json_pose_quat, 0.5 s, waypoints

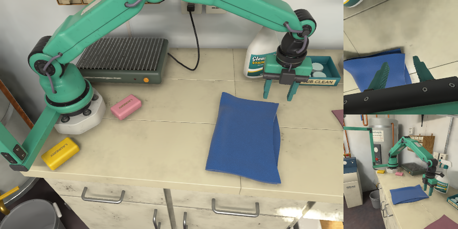R 611 61 938, 0 0 -100, 99 -10 0, 55. Camera 409 -509 1465, -14 66 -74, 99 13 -7
{"arm": {"position": [0.611, 0.061, 0.938], "rotation": [0.001, 0.742, 0.670, 0.002], "gripper": 0.055}}

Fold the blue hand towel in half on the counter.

{"arm": {"position": [0.605, 0.060, 0.900], "rotation": [0.001, 0.748, 0.663, 0.001]}}
